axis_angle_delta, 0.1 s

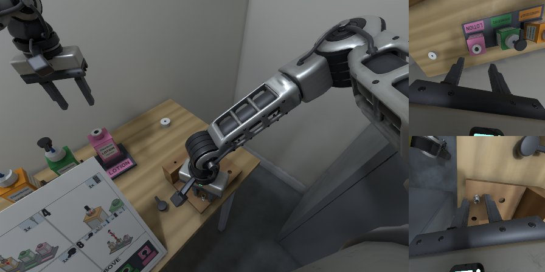R 326 -87 39, 1 0 -100, 66 75 1, 32. L 555 168 252, 0 0 -100, 2 100 0, 50. Base. Head -17 49. Camera 115 -23 539, 63 -20 -75, -30 -96 0

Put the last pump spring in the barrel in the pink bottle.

right position: 0.0 0.0 -0.3; rotation: -0.56 0.83 0.03 0.2
base: 0.0 0.0 0.0
